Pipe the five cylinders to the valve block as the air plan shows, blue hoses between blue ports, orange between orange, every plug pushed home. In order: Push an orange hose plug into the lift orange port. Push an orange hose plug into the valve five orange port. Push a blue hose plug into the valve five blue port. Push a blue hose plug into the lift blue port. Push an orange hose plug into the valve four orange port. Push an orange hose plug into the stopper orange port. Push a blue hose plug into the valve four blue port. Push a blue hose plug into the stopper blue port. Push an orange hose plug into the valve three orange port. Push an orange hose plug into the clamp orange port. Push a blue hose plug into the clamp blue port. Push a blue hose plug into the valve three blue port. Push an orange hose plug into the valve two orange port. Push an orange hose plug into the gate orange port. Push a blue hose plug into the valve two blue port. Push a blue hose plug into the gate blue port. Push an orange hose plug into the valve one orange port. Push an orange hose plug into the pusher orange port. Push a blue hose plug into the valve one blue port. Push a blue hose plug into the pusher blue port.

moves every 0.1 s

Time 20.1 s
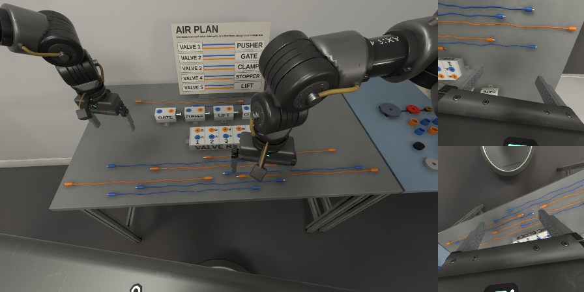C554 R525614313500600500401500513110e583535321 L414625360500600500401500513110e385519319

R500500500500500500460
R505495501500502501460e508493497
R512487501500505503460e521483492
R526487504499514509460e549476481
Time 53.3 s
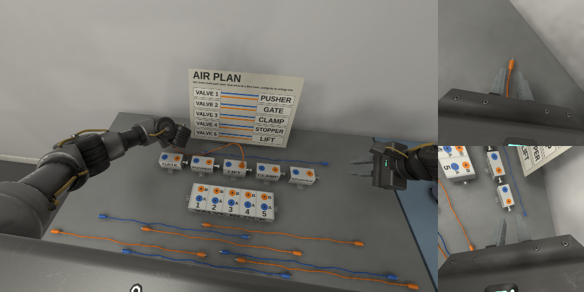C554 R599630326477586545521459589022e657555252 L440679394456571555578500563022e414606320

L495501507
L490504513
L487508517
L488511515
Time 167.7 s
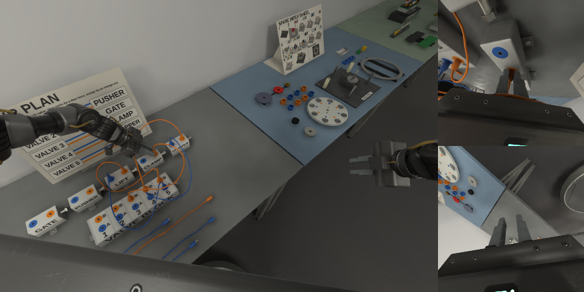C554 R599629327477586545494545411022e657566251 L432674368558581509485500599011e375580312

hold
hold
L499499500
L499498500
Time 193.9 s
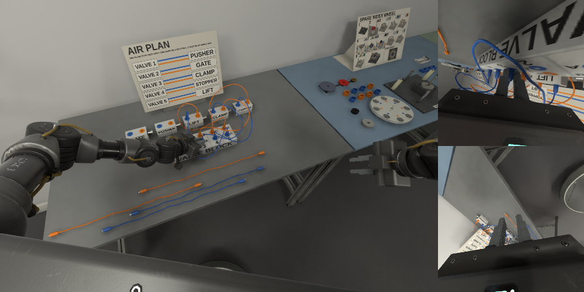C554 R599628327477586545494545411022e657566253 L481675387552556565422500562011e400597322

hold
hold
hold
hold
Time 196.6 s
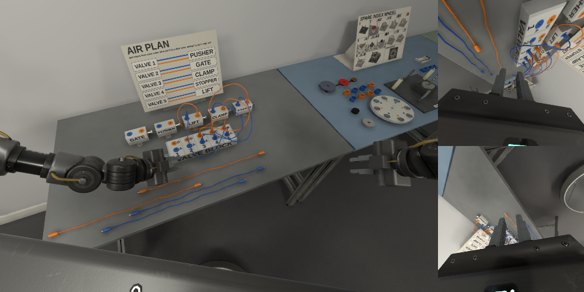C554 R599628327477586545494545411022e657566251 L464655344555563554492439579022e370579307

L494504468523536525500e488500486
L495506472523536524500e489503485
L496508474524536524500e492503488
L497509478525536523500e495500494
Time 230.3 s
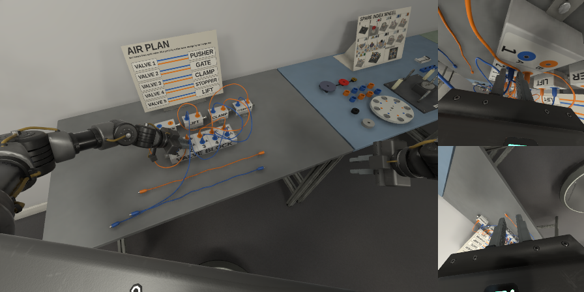C554 R599628327477586545494545411022e657566251 L467675381561570537448500585022e388596314

L493493496
L486483492
L476469485
L469457478499500501500
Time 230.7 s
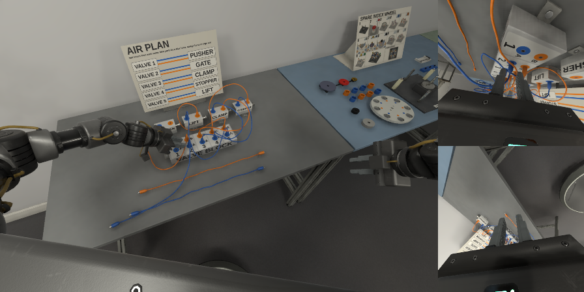C554 R599628327477586545494545411022e656566251 L460666376560571537448500585022e381592311

L465451469496500507500
L466452461491501514500e469453492
L469458453486501522500e482452503
L469467446483501527500e498457514
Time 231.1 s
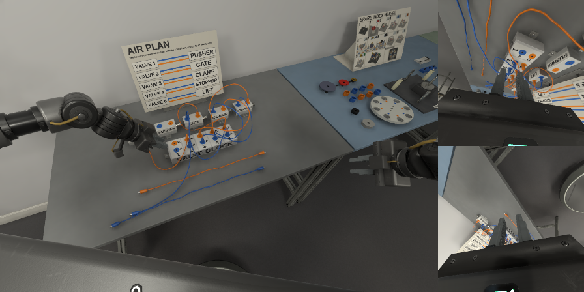C554 R599628327477586545494545411022e657566252 L448649360544586527448500585022e368575307

L469478440481501531500e513464524
L468487437480502534500e526464534
L468500436479502535500e541462543
L468510438479501535500e553465546
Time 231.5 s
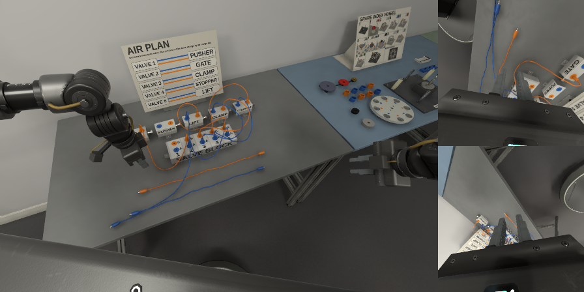C554 R599628327477586545494545411022e657566252 L437645339509599505449500586022e376561318

L468523440480500535500e562475545
L470533444481501533500e572492542
L471544450483501529500e573513534
L473549457486500525500e563534522
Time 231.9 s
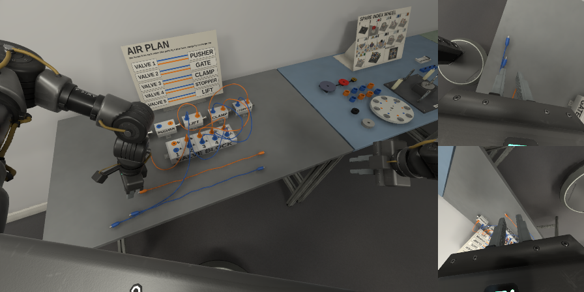C554 R599628327477586545494545411022e656566251 L424659315463590478450500587022e400557333

L475551465490500519500e544547509
L479547473493500512500e524547499
L483535483e507532495
L487523489
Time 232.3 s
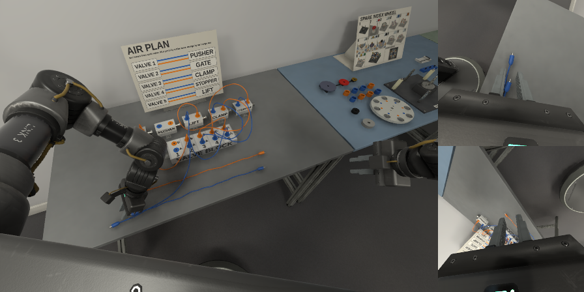C554 R599628327477586545494545411022e657566251 L416676305450582471450500586022e412574335

L493511495
hold
hold
hold
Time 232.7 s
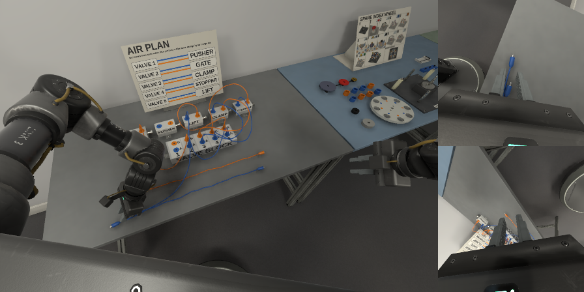C554 R599628327477586545494545411022e657566251 L415678304451582471450500587022e411576334

hold
L493502496
L486505492
L481508489
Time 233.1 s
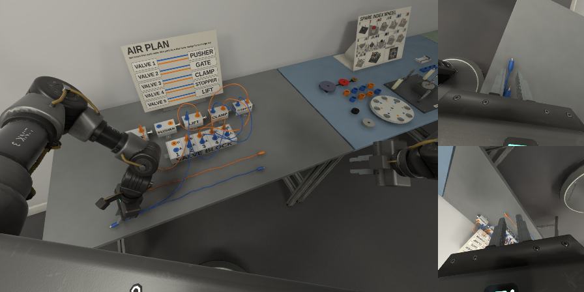C554 R599628327477586545494545411022e656566251 L412679302451582471450500586022e409577333

L482511490
L487514492
L494515496
L498512499
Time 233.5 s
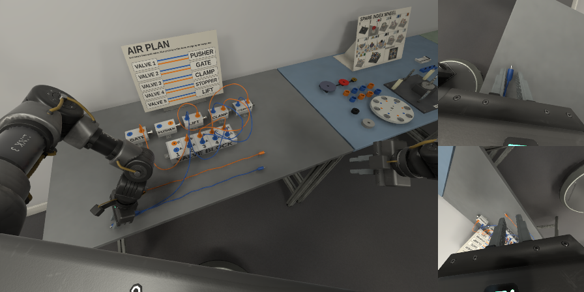C554 R599628327477586545494545411022e657566251 L407685300451582471450500586022e405580331

L500509500
hold
hold
hold
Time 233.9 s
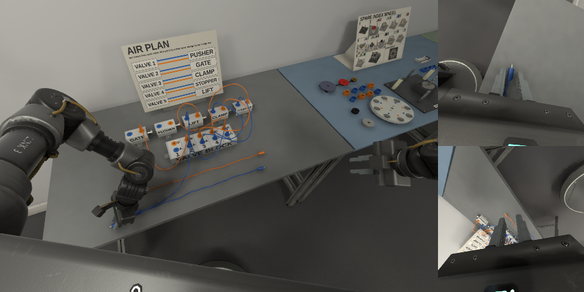C554 R599628327477586545494545411022e657566251 L407686300451582471450500587022e406582330

L500500499500500500478
hold
hold
hold
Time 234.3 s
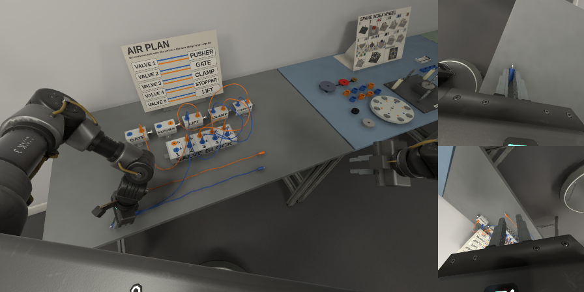C554 R599628327477586545494545411022e657566251 L407686299451582471450500587011e406582330

hold
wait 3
L499484499
L497468500501499498500
L493453506507497489500e450450492
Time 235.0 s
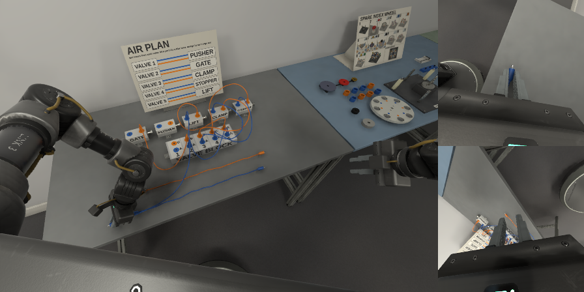C554 R599628327477586545494545411022e657566251 L407682299451582471450500587011e403578330

L491448515513494478500e418435470
L490450529519492471500
L490458543521491468500
L492467556522491469500e413480405
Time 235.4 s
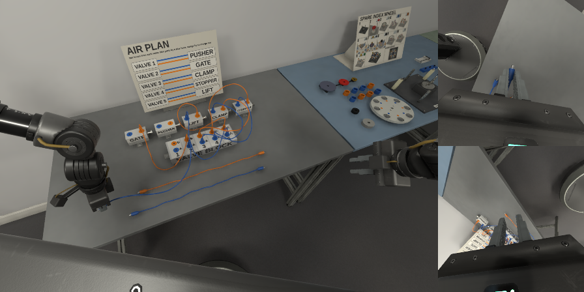C554 R599628327477586545494545411022e657566251 L404662310485598489442500581011e368555311

L493471566523491471500e437498411
L492476573523491473500
L492479577522492475500
L493486579522493477500
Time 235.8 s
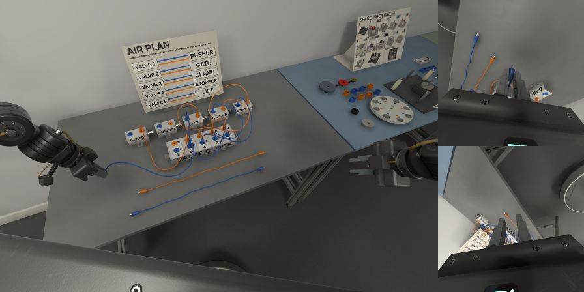C554 R599629327477586545494545411022e657566252 L401652337521596518432501574011e350555284

L494491580522493479500
L494498581522493480500
L495503579521493481500
L496512578520493482500e519527532
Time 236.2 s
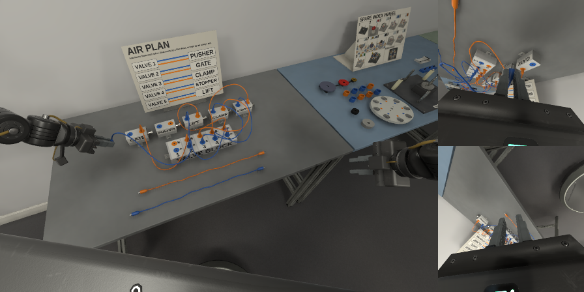C554 R599629327477586545494545411022e657566252 L399650368543578546426501567011e352560287

L497521573519494484500e527537538
L499531561515496489500
L500537546510497493500
L501536528
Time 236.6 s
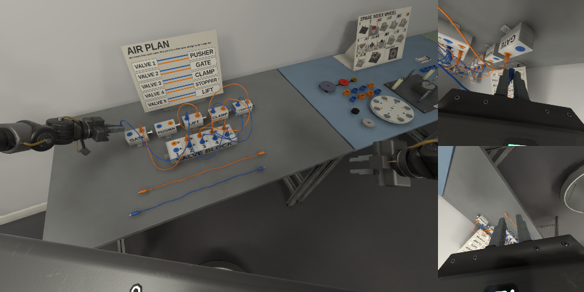C554 R599628327477586545494545411022e657566251 L398660392551559562423501563011e363575301

L500529512
L500517503
hold
hold
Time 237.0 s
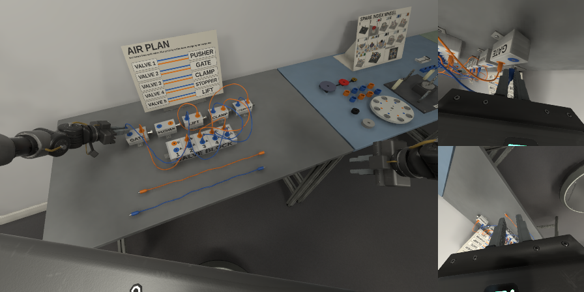C554 R599628327477586545494545411022e657566252 L398668396551558564422500563011e369583304

hold
hold
hold
hold
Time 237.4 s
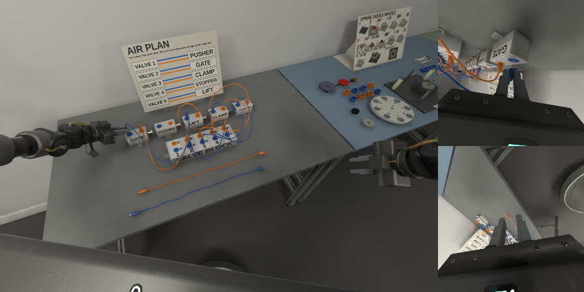C554 R599628327477586545494545411022e657566251 L398668395551558564422500562011e369583304

L500502500
L500504500
L500506500
L501506500
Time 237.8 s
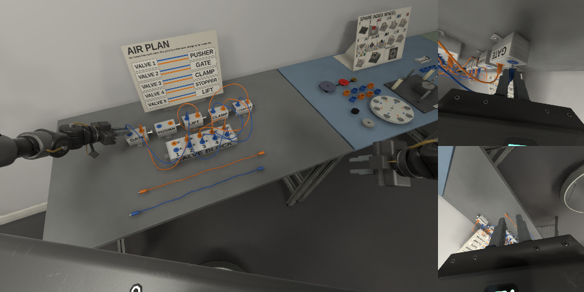C554 R599628327477586545494545411022e657566251 L398669396551558564422500562011e369584304

L501506500
L500506499
L500507500
L500508500
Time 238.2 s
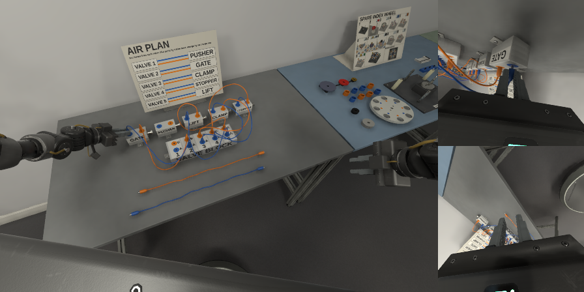C554 R599628327477586545494545411022e656566252 L398671396551557564422500563011e371586305

L500509500
L499511500
L499513500
L500514500
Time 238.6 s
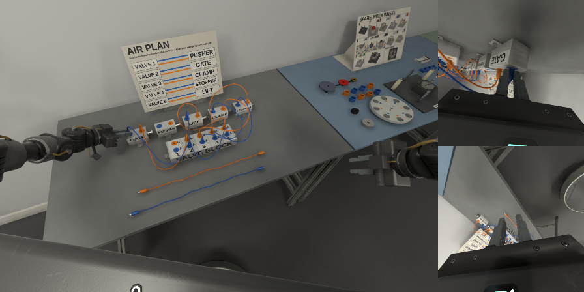C554 R599628327477586545494545411022e656566252 L398673396552557564422500563011e372589305

L499502501500500500500
L499502501499500501500
hold
hold
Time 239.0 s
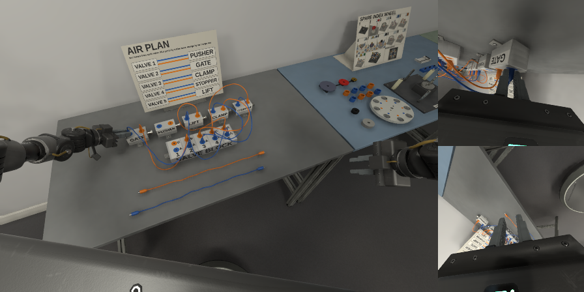C554 R599628327477586545494545411022e657566252 L398673396552557564422500563011e372588304

hold
hold
L500501500499499501500
L500500500
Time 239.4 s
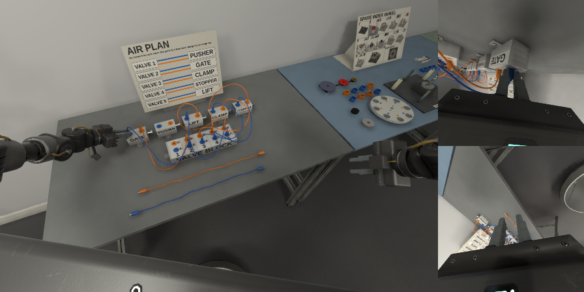C554 R599628327477586545494545411022e656566252 L398673396551557564422500563011e371588304

hold
hold
hold
L500499500499500500514
L500499500500500500511
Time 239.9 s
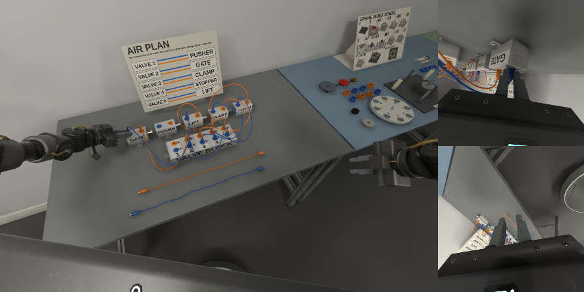C554 R599628327477586545494545411022e657566251 L398673395551558564422500562012e371587304

hold
L500501499500500500500
L497497496
L491491490
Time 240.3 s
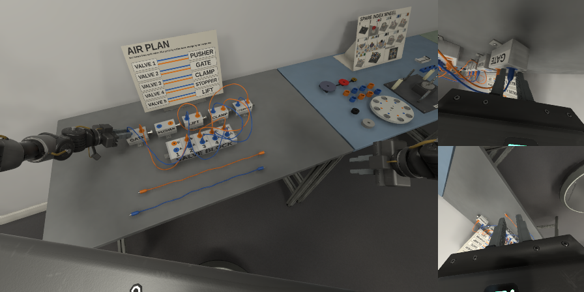C554 R599628327477586545494545411022e657566251 L398672395551558564422500562022e371587304

L484478480
L479465470
L483453463495502500500
L497448459486504499500
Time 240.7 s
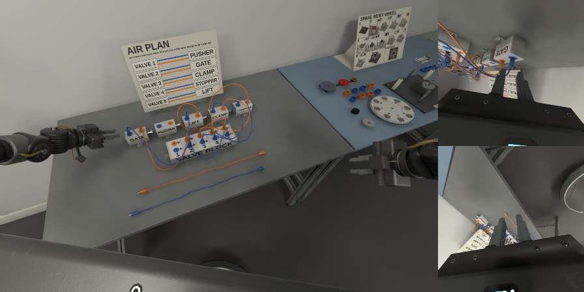C554 R599628327477586545494545411022e657566251 L391661385551559563422501562022e358574294

L515448458476507501500
L530455457469511504500
L540464458466514509500e507463520
L545474459466516514500e522466540
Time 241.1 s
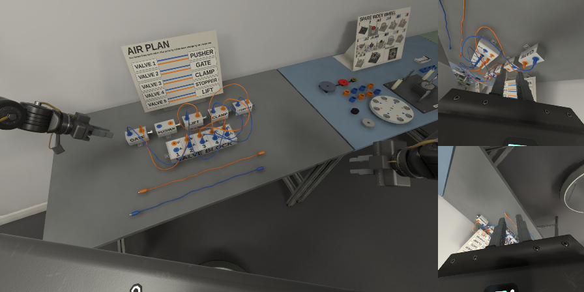C554 R599628327477586545494545411022e657566252 L400643368553579531429521567022e353557291

L547484460469517520500
L546494461472519525500
L544505462476520530500
L542514466481521533500
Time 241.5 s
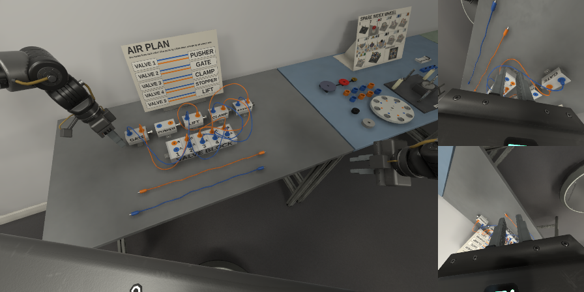C554 R599628327477586545494545411022e657566252 L418639352527595487438527574022e370546313

L538525470486521534500
L534535472490521534500e600511558
L528545475494520533500e607523546
L522552479498520532500e612535532
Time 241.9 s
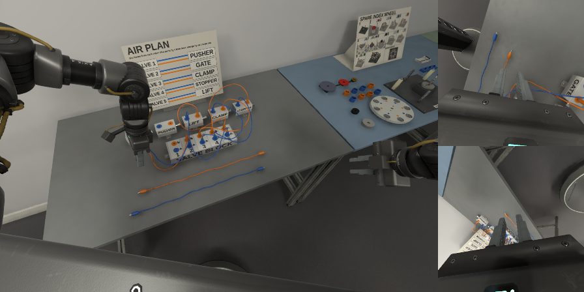C554 R599629327477586545494545411022e656566251 L431653341477593472451513586022e407550336

L514555483500517526500e596547516
L506552486502512519500e571549503
L498544489502507511500
L493533492
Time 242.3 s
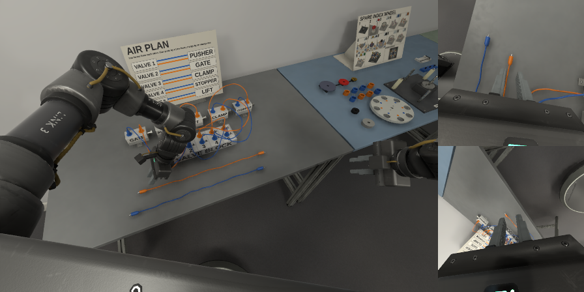C554 R599629327477586545494545411022e656566251 L434673335447582480465501594022e436568339

L493520496
L496509498
hold
hold
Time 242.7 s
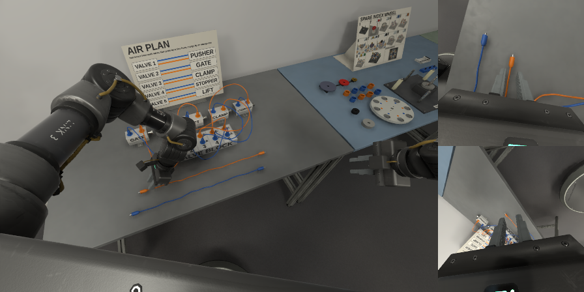C554 R599628327477586545494545411022e657566251 L433678334446582480466500594022e437572338

hold
L492501497
L484504495
L479508493500499500500
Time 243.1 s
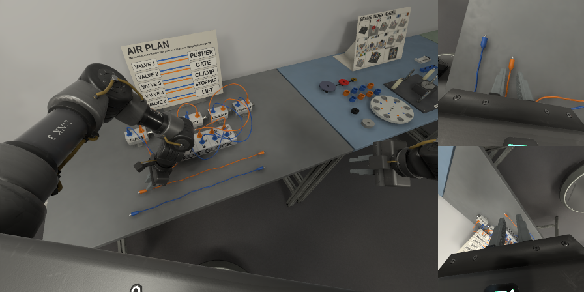C554 R599628327477586545494545411022e656566251 L430679333446582480466500594022e434573338

L480511493500498500500
L486514494
L493514497
L499512500
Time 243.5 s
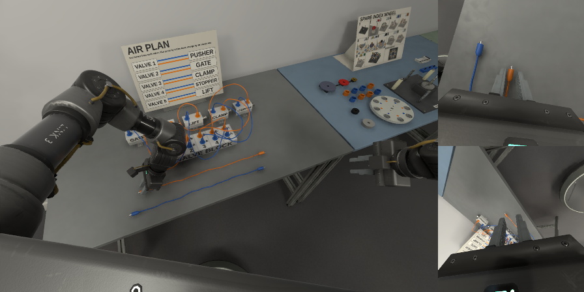C554 R599628327477586545494545411022e657566251 L425684331447582479464500593022e430576337

L500509500
hold
hold
hold
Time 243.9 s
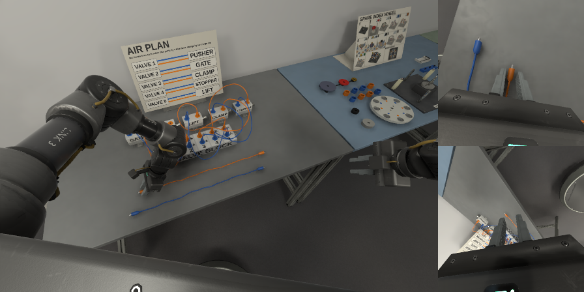C554 R599628327477586545494545411022e657566251 L425686331447582479464500593022e431578337

L500500500500500500478
hold
hold
hold
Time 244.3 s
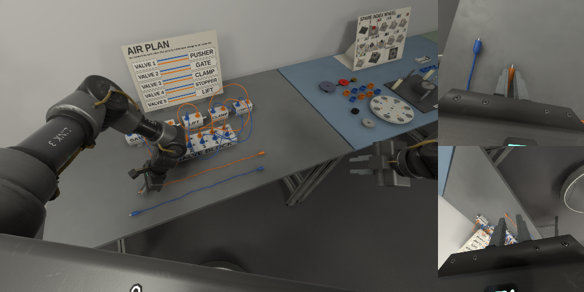C554 R599628327477586545494545411022e656566251 L425686331447582479464500593012e431578337

hold
hold
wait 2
L500485501
L502470505501499498500
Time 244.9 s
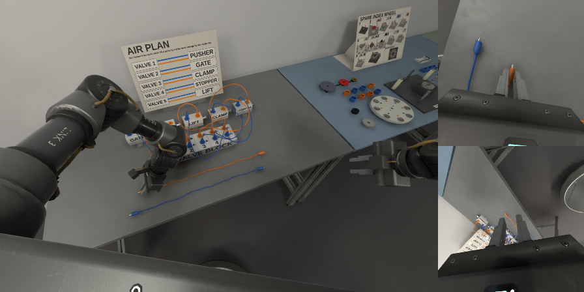C554 R599628327477586545494545411022e656566251 L425685331446582479464500593011e431577337

L508458516505495488500
L515458526510491476500e433452497
L521462537515488467500e414461485
L524471544519486463500e410480472
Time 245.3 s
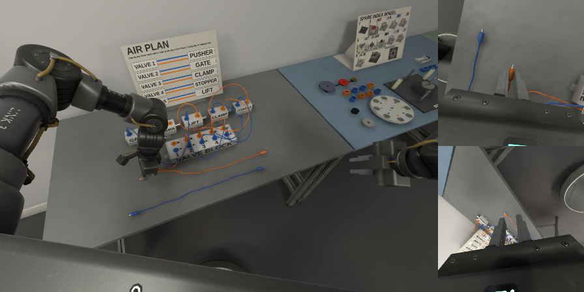C554 R599629327477586545494545411022e656566251 L430669340472595486455500589011e408560336

L525478549521486463500e419495465
L526481553524485463500e430504462
L526484555526486464500e442515461
L525487555528485465500e452524461
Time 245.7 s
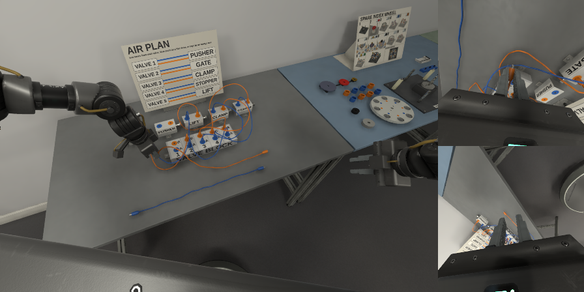C554 R599628327477586545494545411022e657566251 L440662358515598511440500580011e382561323

L522492554530485466500e464534464
L519499551531485468500
L513512542527488475500
L508524531521491482500
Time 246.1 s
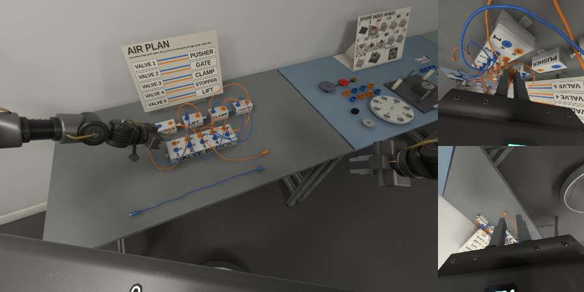C554 R599628327477586545494545411022e657566252 L449660380548569554425501566011e373576312

L505529517512495490500
L502527507
L500516501
hold
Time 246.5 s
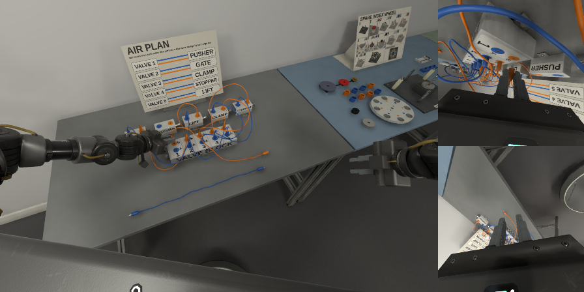C554 R599628327477586545494545411022e656566251 L450670384552558563422501563011e377588310

hold
hold
hold
hold
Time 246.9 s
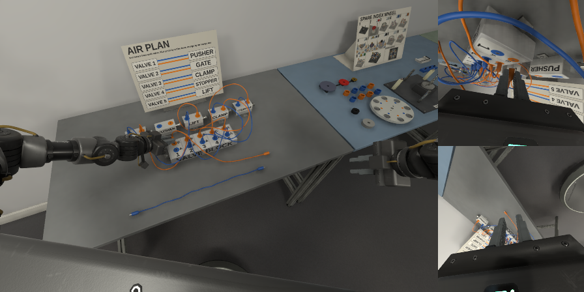C554 R599628327477586545494545411022e657566251 L450670384551558563422501563011e377588310

hold
L500500500
hold
hold
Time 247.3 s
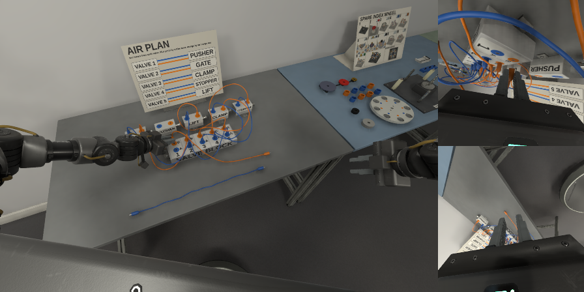C554 R599628327477586545494545411022e657566252 L450670384551558563422500563011e377588310

hold
L500502500
L500504500
L500505500
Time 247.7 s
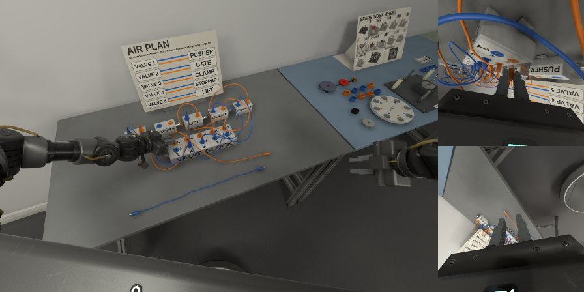C554 R599628327477586545494545411022e657566251 L450671384551558563422501563011e378588310

L500506500
L501506499
L501507499
L500507500e504502502
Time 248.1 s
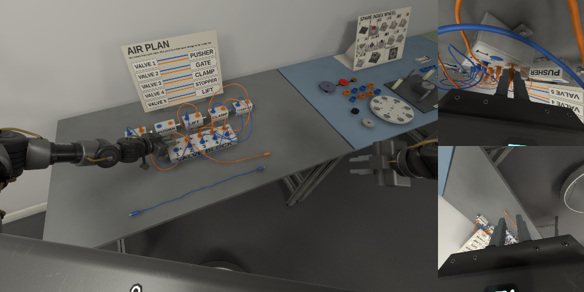C554 R599628327477586545494545411022e657566252 L450673384551558563422500563011e379590310

L500508500
L500508500500500501500
L500510500
L500512500
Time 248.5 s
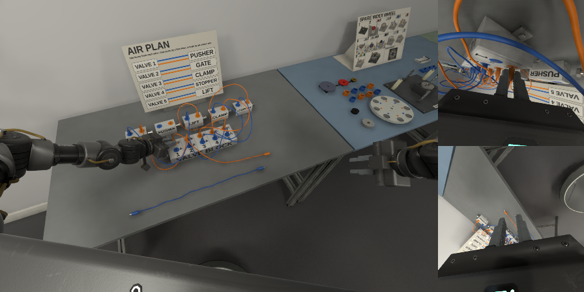C554 R599628327477586545494545411022e656566252 L450674385551557564422500563011e380591311

L500513500
L500512500
L500501500499500501500
hold
